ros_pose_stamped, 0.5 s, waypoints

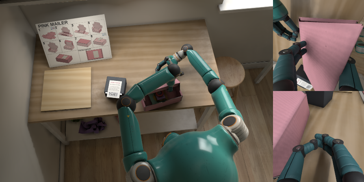R 622 -164 830, 1 82 -57, 100 -2 0, 0, tips 0 2 141, 12 -2 143, -12 -1 143. L 490 -147 916, 19 -3 -98, -97 14 -19, 58, tips 0 34 149, 12 -41 150, -12 -41 150. Base. Camera -83 288 2286, 40 -17 -90, -44 -90 -3
right_pose: {position: {x: 0.6218, y: -0.1638, z: 0.8304}, orientation: {x: -0.632, y: -0.622, z: -0.328, w: 0.324}}
right_gripper: {position: 0.0000}
right_thumb: {thumb_x: 0.0000, thumb_y: 0.0025, thumb_z: 0.1410}
right_index: {index_x: 0.0115, index_y: -0.0017, index_z: 0.1435}
right_middle: {middle_x: -0.0115, middle_y: -0.0006, middle_z: 0.1434}
left_pose: {position: {x: 0.4902, y: -0.1468, z: 0.9161}, orientation: {x: -0.652, y: 0.752, z: -0.073, w: 0.064}}
left_gripper: {position: 0.0580}
left_thumb: {thumb_x: 0.0000, thumb_y: 0.0342, thumb_z: 0.1492}
left_index: {index_x: 0.0115, index_y: -0.0408, index_z: 0.1504}
left_middle: {middle_x: -0.0115, middle_y: -0.0410, middle_z: 0.1504}
base: {forward: 0.0000, left: 0.0000, turn_left: 0.000}

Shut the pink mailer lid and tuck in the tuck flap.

right_pose: {position: {x: 0.6218, y: -0.1640, z: 0.8305}, orientation: {x: -0.633, y: -0.622, z: -0.328, w: 0.324}}
right_thumb: {thumb_x: 0.0000, thumb_y: 0.0233, thumb_z: 0.1255}
right_index: {index_x: 0.0115, index_y: -0.0197, index_z: 0.1327}
right_middle: {middle_x: -0.0115, middle_y: -0.0183, middle_z: 0.1326}
left_pose: {position: {x: 0.4833, y: -0.1459, z: 0.9215}, orientation: {x: -0.653, y: 0.751, z: -0.075, w: 0.067}}
left_gripper: {position: 0.0417}
left_thumb: {thumb_x: 0.0000, thumb_y: 0.0240, thumb_z: 0.1496}
left_index: {index_x: 0.0115, index_y: -0.0306, index_z: 0.1489}
left_middle: {middle_x: -0.0115, middle_y: -0.0310, middle_z: 0.1490}
base: {forward: 0.0001, left: 0.0000, turn_left: 0.000}
